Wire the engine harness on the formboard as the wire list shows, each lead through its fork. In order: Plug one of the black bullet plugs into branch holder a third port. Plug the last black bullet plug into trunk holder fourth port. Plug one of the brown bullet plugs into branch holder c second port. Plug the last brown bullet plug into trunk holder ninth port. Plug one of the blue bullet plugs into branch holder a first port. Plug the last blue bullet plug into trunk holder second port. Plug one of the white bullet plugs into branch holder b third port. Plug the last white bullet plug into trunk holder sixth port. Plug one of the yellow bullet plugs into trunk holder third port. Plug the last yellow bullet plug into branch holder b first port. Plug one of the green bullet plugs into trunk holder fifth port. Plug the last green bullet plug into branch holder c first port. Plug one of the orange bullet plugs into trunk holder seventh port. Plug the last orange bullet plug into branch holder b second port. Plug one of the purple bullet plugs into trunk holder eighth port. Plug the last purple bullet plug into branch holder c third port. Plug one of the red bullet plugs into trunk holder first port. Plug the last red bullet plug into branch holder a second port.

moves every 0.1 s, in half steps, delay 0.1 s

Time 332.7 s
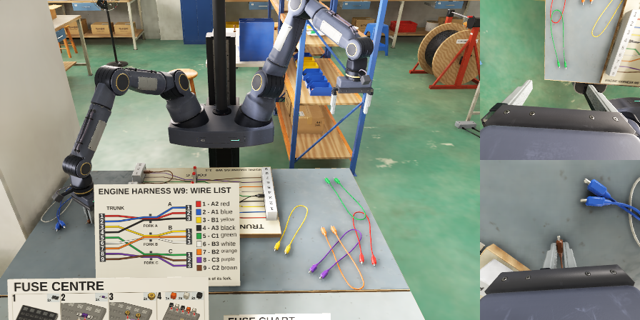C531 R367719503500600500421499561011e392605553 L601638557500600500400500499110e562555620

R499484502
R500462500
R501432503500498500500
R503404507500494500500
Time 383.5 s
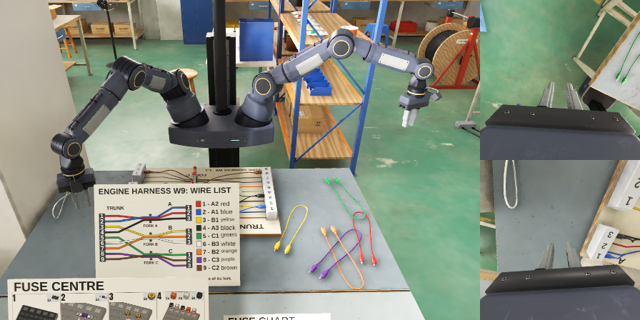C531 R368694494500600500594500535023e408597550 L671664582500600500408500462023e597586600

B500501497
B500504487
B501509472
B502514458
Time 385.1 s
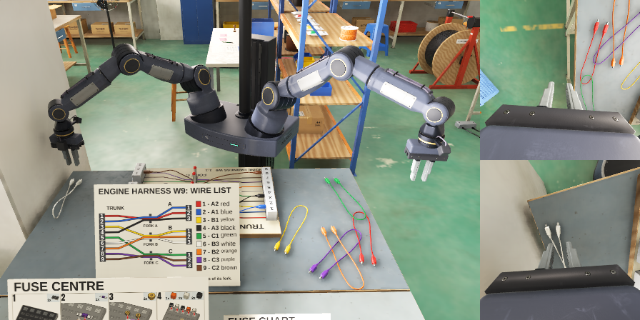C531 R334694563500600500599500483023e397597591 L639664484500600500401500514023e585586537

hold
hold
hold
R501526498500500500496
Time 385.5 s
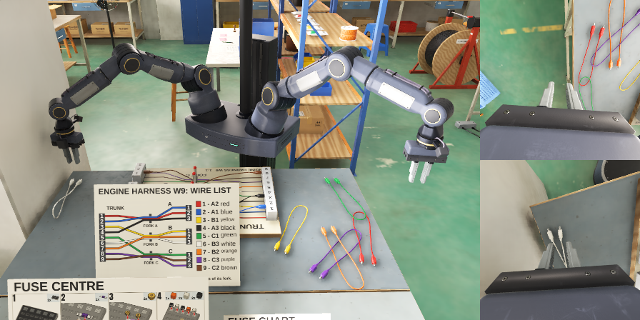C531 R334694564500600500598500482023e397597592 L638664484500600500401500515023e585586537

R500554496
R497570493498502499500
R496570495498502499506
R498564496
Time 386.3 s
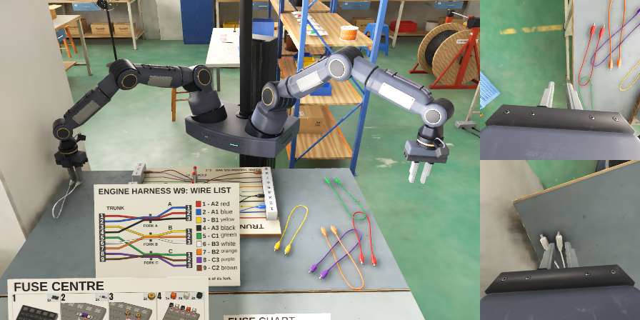C531 R334715561501600500598499482019e392612588 L639664484500600500401500515023e585586537

R499518502
R499510502
hold
hold
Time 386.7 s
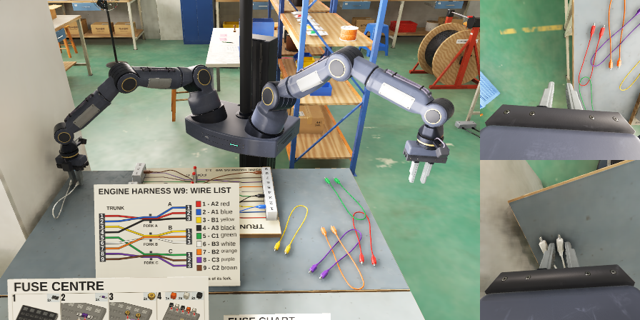C531 R333719562500600500598499482019e391615588 L639664484500600500401500515023e585586537

hold
R501498503500500500481
hold
hold
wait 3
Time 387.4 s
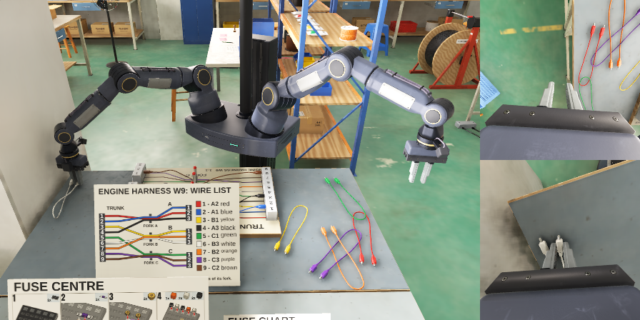C531 R334719562500600500598500482012e391614588 L639664484500600500401500515023e585586537

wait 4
R499500502
hold
hold
hold
R501476503
R501450503
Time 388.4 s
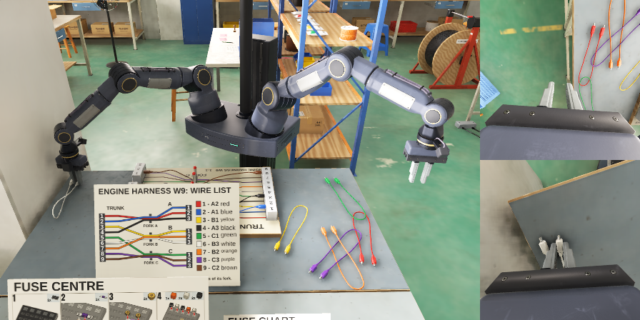C531 R333717562501600500598499482011e392613588 L639664484500600500401500515023e585586537

R502418501
R506400501500498500500
R521390496500490500500
R539388493500484500500
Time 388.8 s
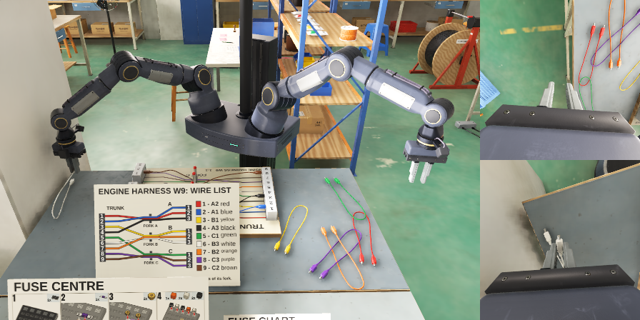C531 R334701561500600500599500483011e395604590 L639664484500600500401500515023e585586537

R560400490501474498500
R575412487501466498500
R588426486501462498500
R596430483500458500500
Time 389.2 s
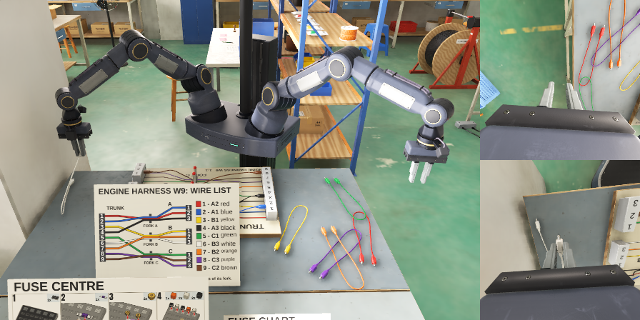C531 R350679558500600500600500507011e408581594 L639664484500600500401500515023e585586537

R596430481500458500500
R592430479501458498500
R593432477501458498500
R592434479501458498500
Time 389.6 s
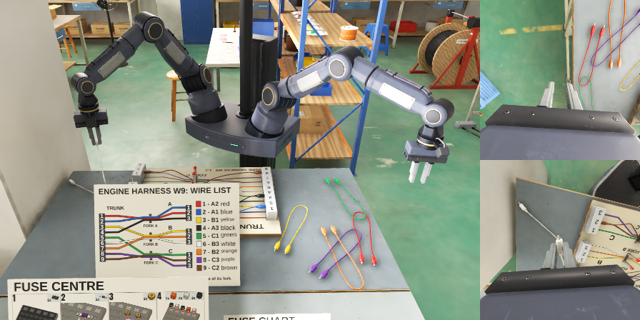C531 R370664553500600500593500537011e421568601 L639664484500600500401500515023e585586537

R594430480500458500500
R594430480500460500500
R597430479500458500500
R591432480501458498500
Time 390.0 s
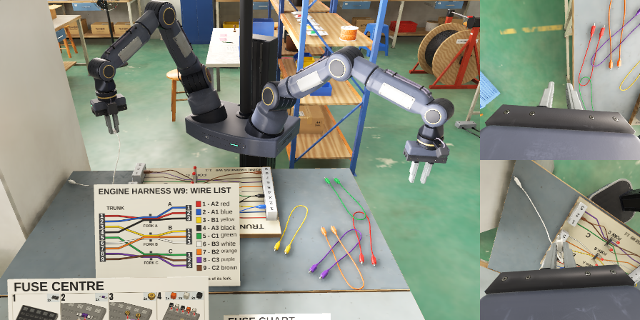C531 R391650548500600500577501564011e431560609 L639664484500600500401500515023e585586537

R592432483501460498500
R594434484501460498500
R594440484500456500500
R588458483500454500500
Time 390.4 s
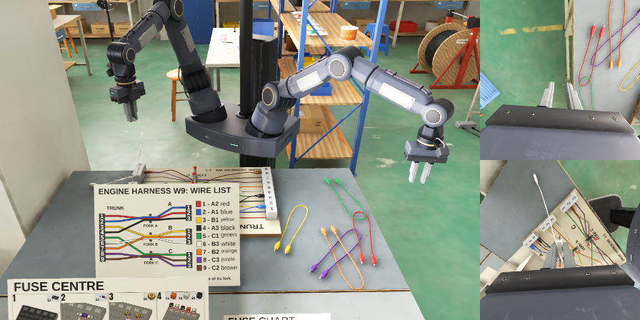C531 R411636544500600500554500584011e436556615 L639664484500600500401500515023e585586537

R563508484501456498500
R536562487501458498500
R507602492498466499500
R489616498498472499500
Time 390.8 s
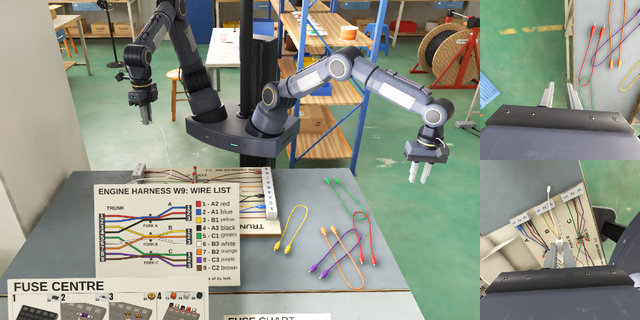C531 R420643541500600501529499596011e438556613 L639664484500600500401500515023e585586537

R483622501498476499500
R483624501498478499500
R484624500498480499500
R482626499499480502500
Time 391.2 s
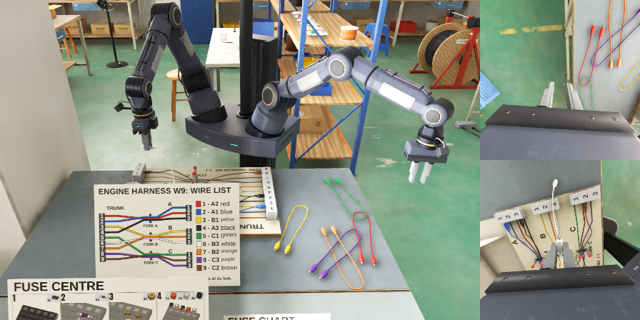C531 R416672540501600501510499599011e433564599 L639664484500600500401500515023e585586537

R482624499499482502500
R483622501500486500500
R483612501498492499500
R486594501
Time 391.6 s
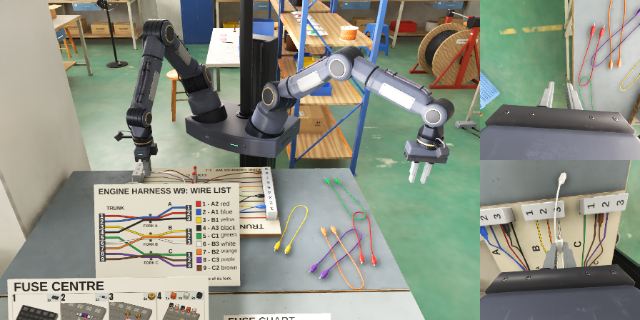C531 R413695540500600501500499600011e429574588 L639664484500600500401500515023e585586537

R489570503
R492550502
R496526502
R498508503
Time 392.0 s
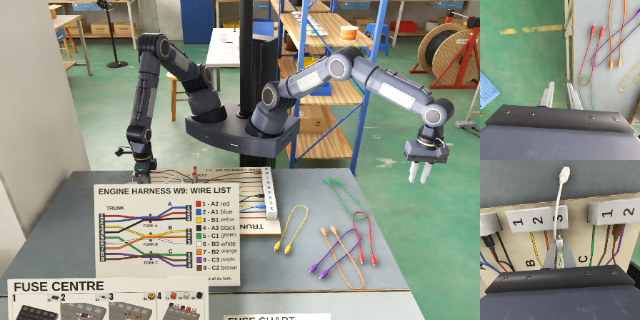C531 R411710540500600500500500600011e425585580 L639664484500600500401500515023e585586538

hold
hold
hold
hold
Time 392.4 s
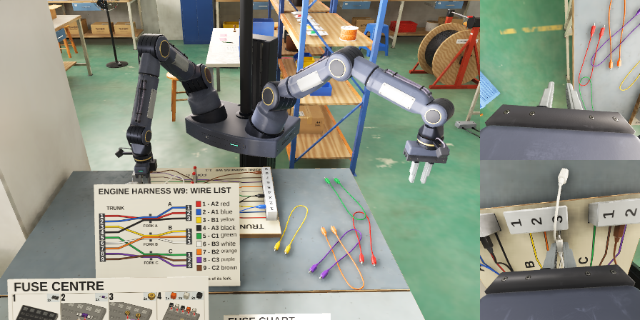C531 R411709540500600500500500600011e425584580 L639664484500600500401500515023e585586537

hold
hold
hold
hold
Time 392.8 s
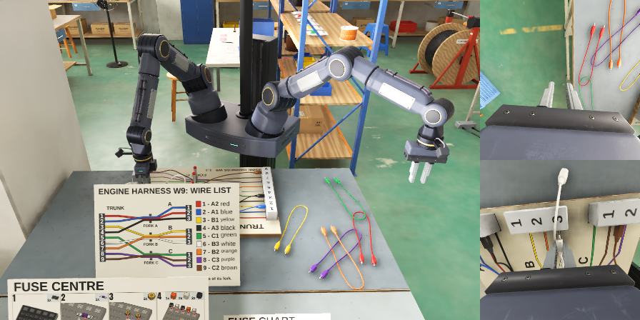C531 R411709540500600500500500600011e425584580 L639664484500600500401500515023e585586537

hold
hold
hold
hold
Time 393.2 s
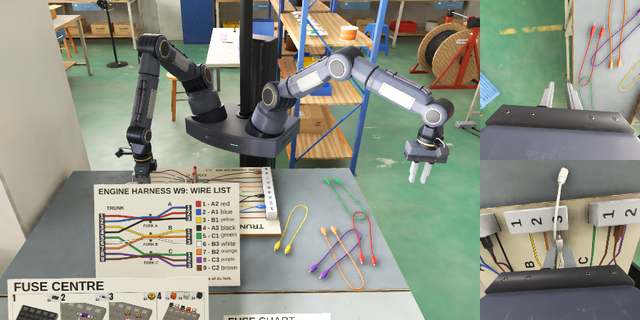C531 R411709540500600500500500600011e425584580 L639664484500600500401500515023e585586537

hold
hold
hold
hold
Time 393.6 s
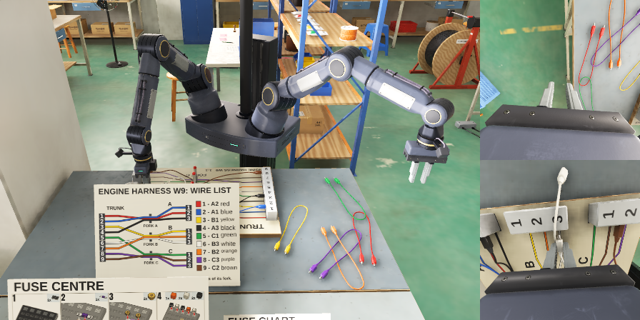C531 R411709540500600500500500600011e425584580 L639664484500600500401500515023e585586537

hold
hold
hold
hold
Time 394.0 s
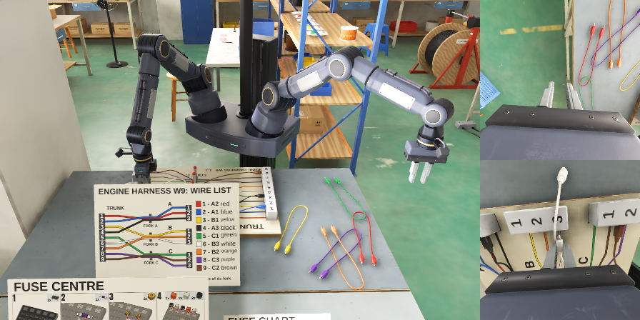C531 R411709540500600500500500600011e425584580 L639664484500600500401500515023e585586537

hold
R499474502
R500446500
R494414499496504500500
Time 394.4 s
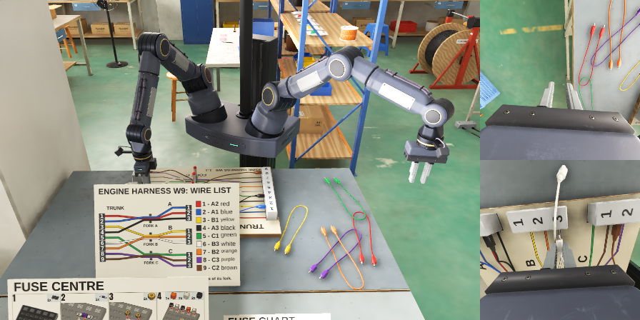C531 R411706540500600500500500600011e425583581 L639664484500600500401500515023e585586537

R488394497494510499500
R471382494489520496500
R459384491484526495500
R446388489480532495500
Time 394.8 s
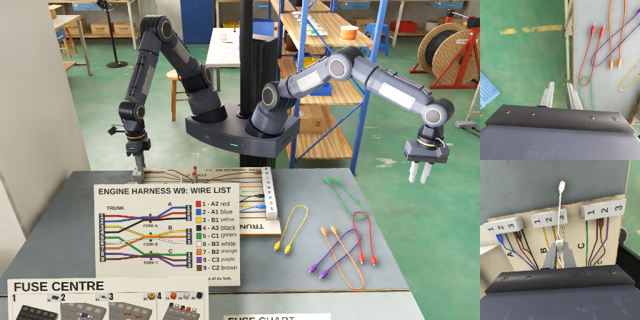C531 R406681538502600492513508599011e426569596 L639664484500600500401500515023e585586537

R441388485477538495500
R438390486476540497500
R440390487477540500500
R440388487475540503500
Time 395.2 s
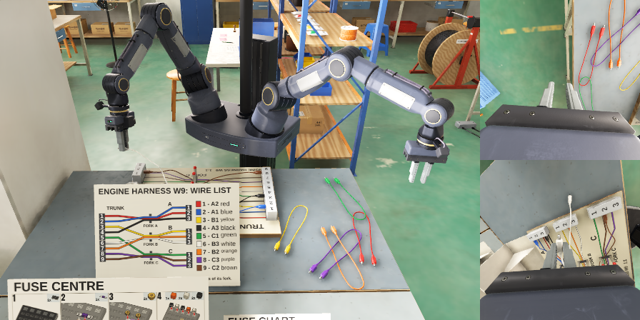C531 R393658535499597475540523589011e425561610 L639664484500600500401500515023e585586537

R441390485476540504500
R440392483476540504500
R439394484477540507500
R435392488478542510500
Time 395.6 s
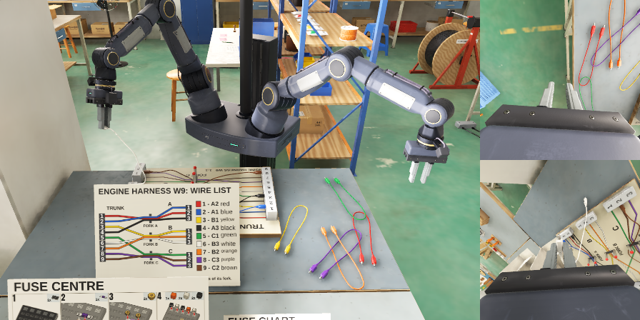C531 R382638531488592462560537571011e427558616 L639664484500600500401500515023e585586537

R437398492480538509500
R446412493481532507500
R459432494486526508500
R473452498491518506500
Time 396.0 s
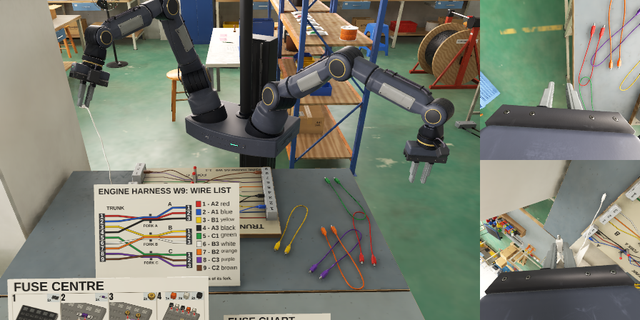C531 R370617529471584455573550546011e431556619 L639664484500600500401500515023e585586537

R481464500495510504500
R487470502496506502500
R492470502
R495466501499504502500
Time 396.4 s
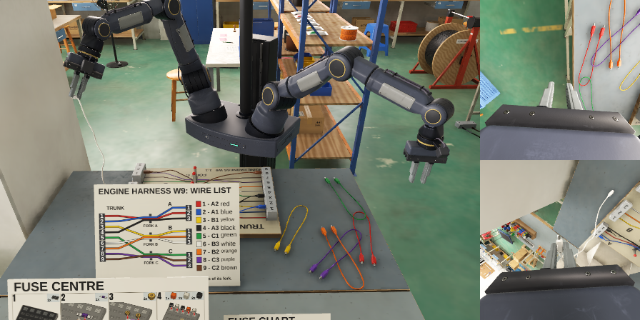C531 R367610528467582454575553540011e432556619 L639664484500600500401500515023e585586537

R496468502
R499468502
R501470503
R501468503
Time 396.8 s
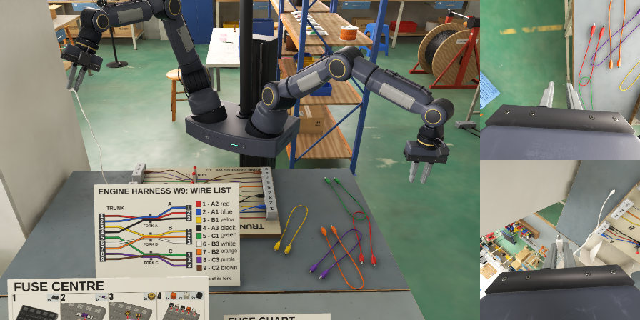C531 R366604528465582455575553539011e432556619 L639664484500600500401500515023e585586537

R500464504
R501452505
R502442504
R499444502
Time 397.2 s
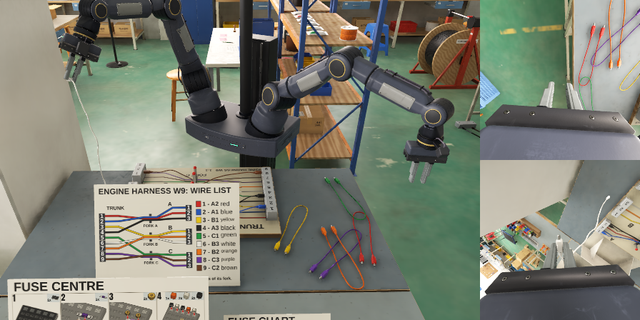C531 R367593528465582455575553539011e432556619 L639664484500600500401500515023e585586537

R493454500497500501500
R488472500
R487484502496500502500
R492494502
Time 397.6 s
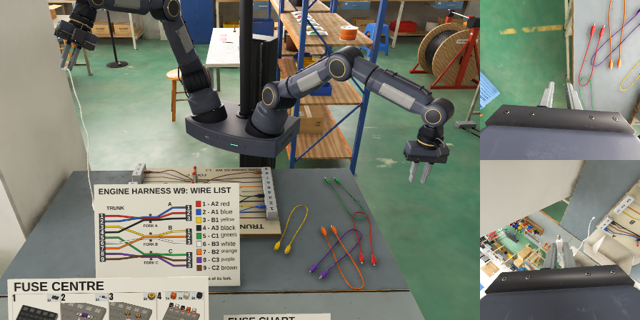C531 R365587528465581453575554539011e431557617 L639664484500600500401500515023e585586537

hold
hold
hold
hold
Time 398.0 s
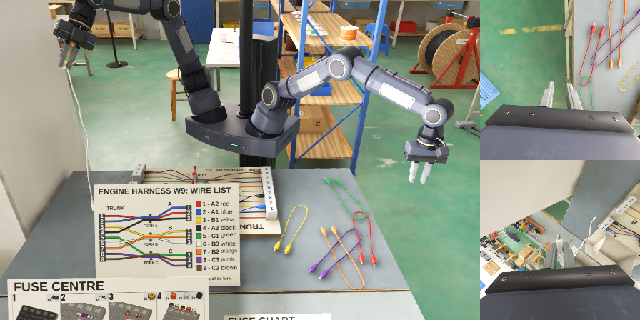C531 R365586528465581453574555538011e431557617 L639664484500600500401500515023e585586537

hold
hold
R495506501
R488514500497502501500
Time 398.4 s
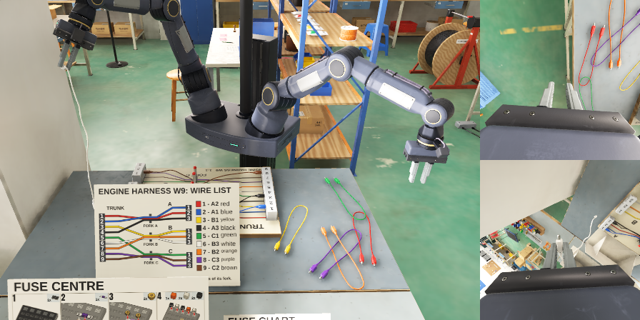C531 R365587527464581453574555538011e431557617 L639664484500600500401500515023e585586537

R487518499
R488516500496500502500
R490516501496500502500
R488516500496500502500
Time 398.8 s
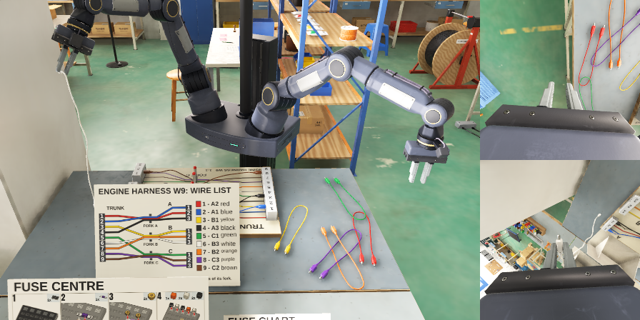C531 R363590527463579452574557537011e431557617 L639664484500600500401500515023e585586537

R488514500496502502500
R488516500
R488514500498500503500
R488516500498500503500
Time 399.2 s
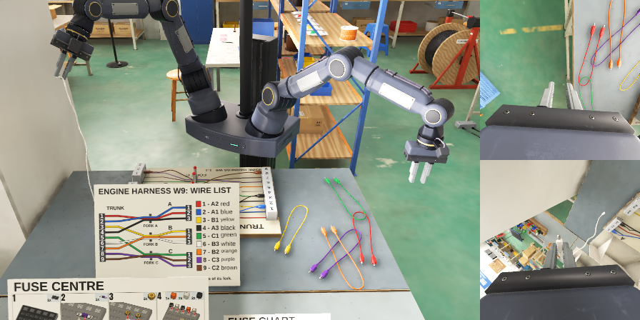C531 R360594526461578450573559535011e430557617 L639664484500600500401500515023e585586537

R493516500
R493520503
R489542510509498494500
R482568517520496486500
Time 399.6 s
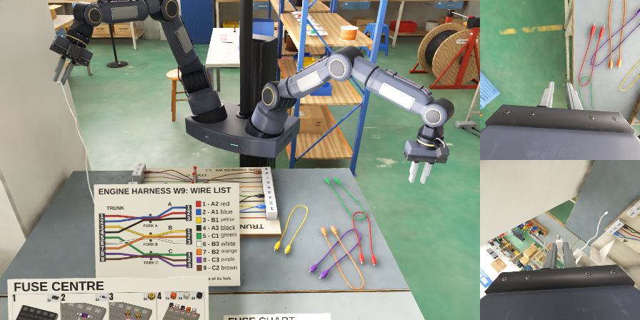C531 R358600526462579452573557536011e429558616 L639664484500600500401500515023e585586537

R477590523529494483500
R476606528534492478500
R490614529537490478500
R508614526533488480500
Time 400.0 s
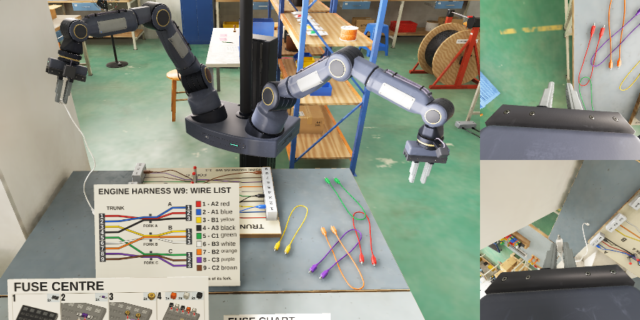C531 R354621530477593470578536552011e422565606 L638664484500600500401500515023e585586537

R535610519526482483500
R558600512520476486500
R579590505514474492500
R588584502510472495500
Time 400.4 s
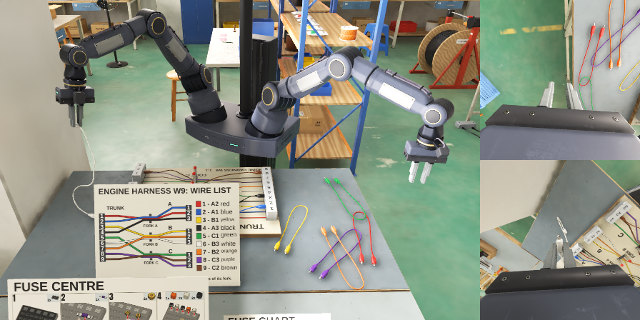C531 R365643533489598483571519568011e421568601 L639664484500600500401500515023e585586537

R591578501509472494500
R592578499509472494500
R588580497509472496500
R588582497509472496500
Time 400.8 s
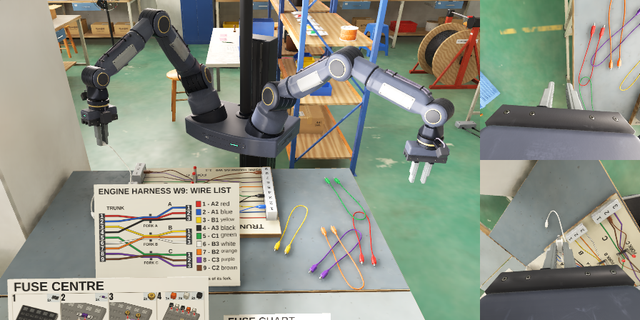C531 R385661532495599489555512582011e425568598 L639664484500600500401500515023e585586537

R585580498509472496500
R587586499511470497500
R581584502511470497500
R579590505509470496500
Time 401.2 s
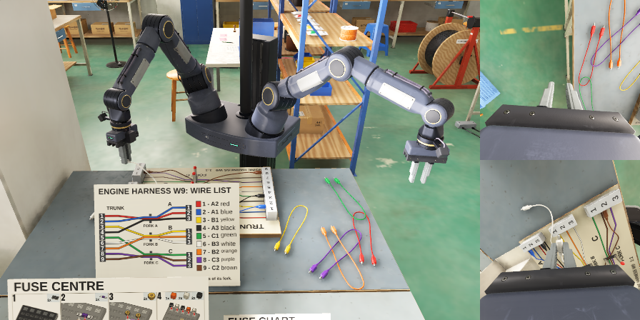C531 R401676531499600495539505592011e428570593 L639664484500600500401500515023e585586537

R559592515505468499500
R540596527504464500500
R519594535503466499500
R503588537501470498500
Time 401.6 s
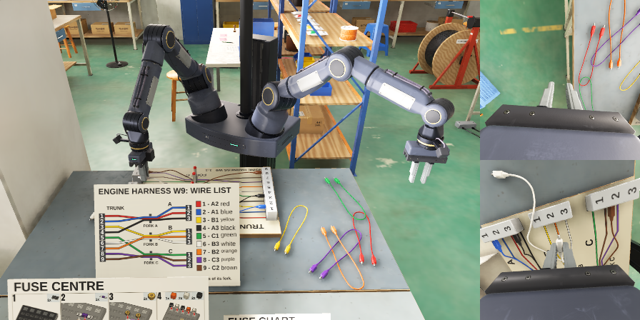C531 R412696534500600500515500599011e430577584 L639664484500600500401500515023e585586537

R498568531500476500500
R495542523500482500500
R497518512
hold
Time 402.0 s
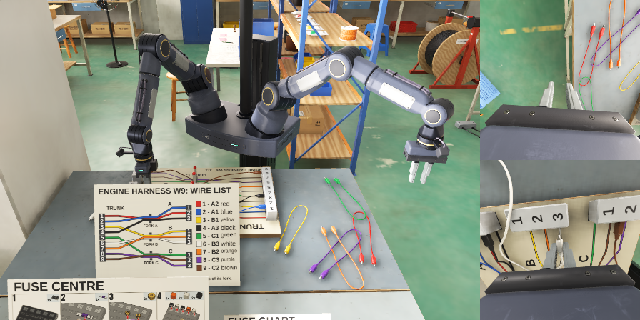C531 R412709540500600500499500600011e425584580 L639664484500600500401500515023e585586537

R498500503
hold
hold
hold
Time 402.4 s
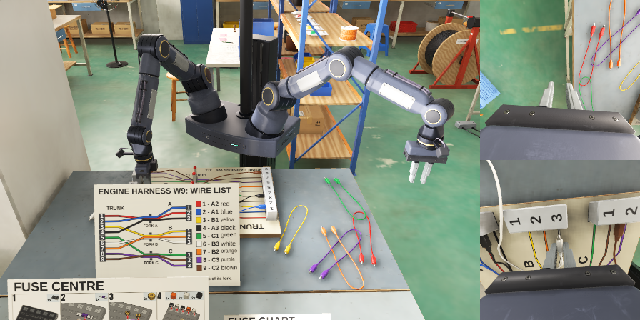C531 R412710540500600500500500600011e425585580 L639664484500600500401500515023e585586537

hold
R489498503
R477496503
R475496503
R477496503
